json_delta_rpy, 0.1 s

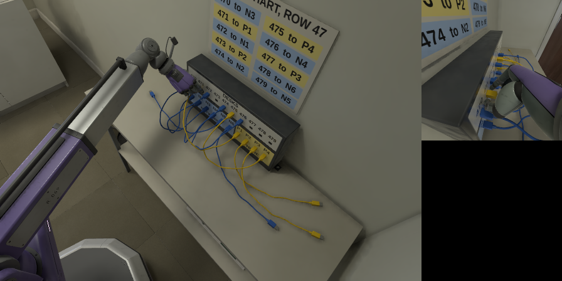R 791 327 163, 59 6 -80, 11 -99 1, 7, tips 13 31 121, 15 73 123, 7 34 81, -8 30 74, -18 31 66. Base. Camera 419 -312 873, 33 46 -82, 85 -52 5

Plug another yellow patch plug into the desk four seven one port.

{"arm": {"position": {"x": 0.1, "y": -2.3, "z": 0.3}, "grip": 0.15, "index": {"index_x": 0.0, "index_y": -1.0, "index_z": 0.0}, "middle": {"middle_x": 0.0, "middle_y": 0.3, "middle_z": 1.1}, "ring": {"ring_x": -0.5, "ring_y": 0.5, "ring_z": 1.7}}}
